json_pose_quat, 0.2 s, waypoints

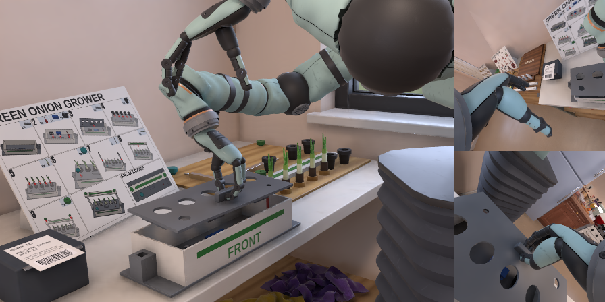R 437 -76 118, 8 -8 -99, -72 68 -11, 6, tips 13 30 103, 20 49 105, 5 49 104. L 457 116 334, 0 0 -100, -100 0 0, 81, tips 13 10 103, 18 -89 104, 3 -90 105. Base. Camera 454 818 421, -2 -97 -25, -100 3 -5
{"right": {"position": [0.437, -0.076, 0.118], "rotation": [0.021, -0.395, 0.917, -0.050], "gripper": 0.006, "thumb": [0.013, 0.030, 0.103], "index": [0.020, 0.049, 0.105], "middle": [0.005, 0.049, 0.104]}, "left": {"position": [0.457, 0.116, 0.334], "rotation": [0.001, 0.707, -0.707, -0.001], "gripper": 0.081, "thumb": [0.013, 0.010, 0.103], "index": [0.018, -0.089, 0.104], "middle": [0.003, -0.090, 0.105]}, "base": [0.000, 0.000, 0.000]}

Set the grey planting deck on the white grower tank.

{"right": {"position": [0.438, -0.076, 0.119], "rotation": [0.021, -0.395, 0.917, -0.051], "gripper": 0.000, "thumb": [0.017, 0.058, 0.088], "index": [0.017, 0.036, 0.099], "middle": [0.004, 0.037, 0.098]}, "left": {"position": [0.458, 0.116, 0.334]}, "base": [0.001, -0.001, 0.001]}
